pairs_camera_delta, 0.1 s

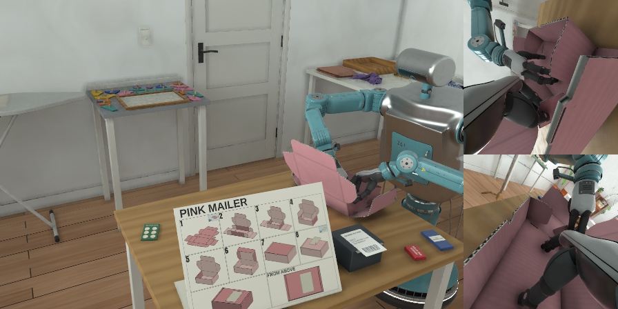R 405 150 1611, -1 92 38, 42 35 -83, 96, tips 15 -9 122, 21 106 124, 5 108 125. L 430 158 1469, -53 85 0, 56 35 -75, 0, tips 13 -38 124, 21 -50 125, 4 -50 124. Base. Camera 801, 1 -91 -41

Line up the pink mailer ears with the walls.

R: position x=-3 y=+8 z=+6 rotation rx=+1.2 ry=+0.5 rz=+0.4 grip=-10 thumb thumb_x=+0 thumb_y=+1 thumb_z=+1 middle middle_x=-4 middle_y=-6 middle_z=+2 | L: position x=+5 y=+6 z=+8 rotation rx=+0.4 ry=+0.6 rz=-0.9 thumb thumb_x=+5 thumb_y=-27 thumb_z=-12 index index_x=-2 index_y=+19 index_z=-9 middle middle_x=+1 middle_y=+6 middle_z=-3 | base forward=+0 left=+0 turn_left=+0.0
